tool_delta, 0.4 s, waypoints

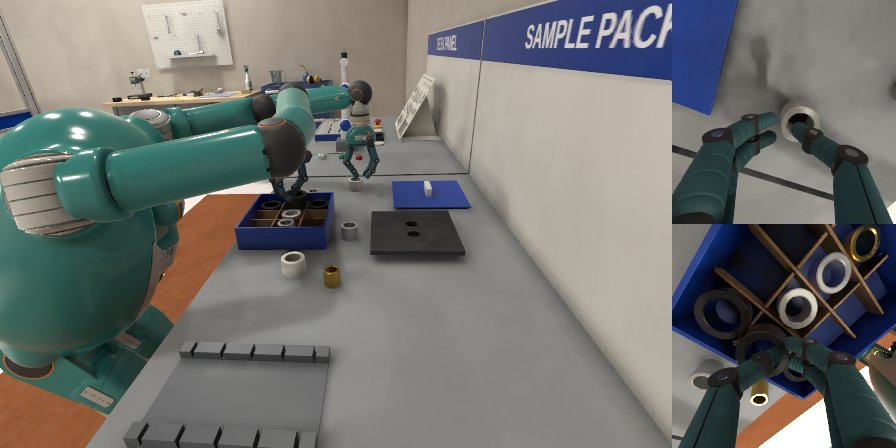R -139 324 866, -15 99 -2, -75 -12 -64, 1, tips 0 -10 144, 12 8 146, -12 9 146. L 61 346 1075, 0 100 0, -97 0 -25, 15, tips 0 17 145, 12 -16 146, -12 -16 147. Base. Camera 1247, -2 43 90, 100 5 0

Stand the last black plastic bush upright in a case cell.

R499504517508508500499t500523486i500482491m500480490 L500500510500500501499t500500500i500501500m500501500 B500500500
